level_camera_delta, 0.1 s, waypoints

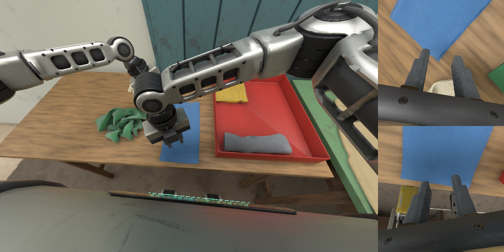R -46 377 176, 12 99 -2, 92 -11 37, 30. L -111 382 388, 43 90 0, -84 40 -37, 32. Base. Head 5 58. Camera 1268, 0 85 53, 100 0 0

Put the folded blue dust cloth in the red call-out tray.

R514496511502484505500 L501496488494485502502 B500500500 E497500
